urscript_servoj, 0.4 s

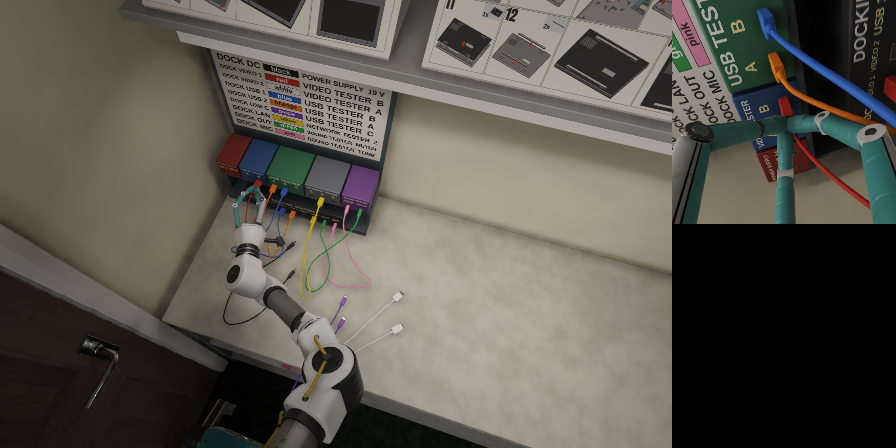R joints 69 17 -114 71 -36 -45 -6, 792 104 159, 92 36 -15, -36 61 -71, 0, tips 0 -2 200, 4 6 200, -5 5 201. Torso joints 471. Base. Camera 300 -313 1097, 44 15 -88, 34 -94 1
servoj([1.2120, 0.2969, -1.9821, 1.2471, -0.6318, -0.7856, -0.1093])
rq_move(255)
set_thumb([0.000, -0.002, 0.200])
set_index([0.004, 0.006, 0.200])
set_middle([-0.005, 0.005, 0.201])
set_torso([0.471])
set_base([0.000, 0.000, 0.0000])

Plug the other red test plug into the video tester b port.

servoj([1.2241, 0.2622, -1.9986, 1.1696, -0.6220, -0.7550, -0.0945])
set_thumb([0.000, 0.007, 0.197])
set_index([-0.004, -0.002, 0.196])
set_middle([0.006, -0.003, 0.196])
set_base([0.000, 0.000, 0.0001])
